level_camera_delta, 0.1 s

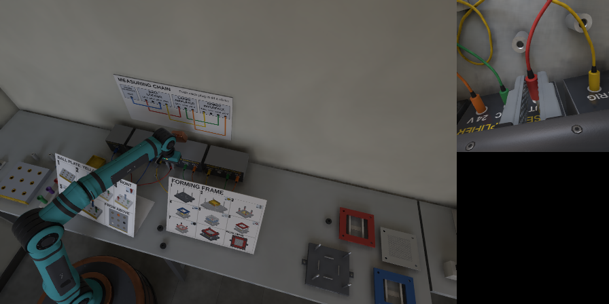R -270 1171 719, -1 100 0, -97 -1 26, 14. Base. Camera 1268, 1 82 57, 100 -1 0

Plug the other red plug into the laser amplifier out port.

R505532499500500500486 B500500500
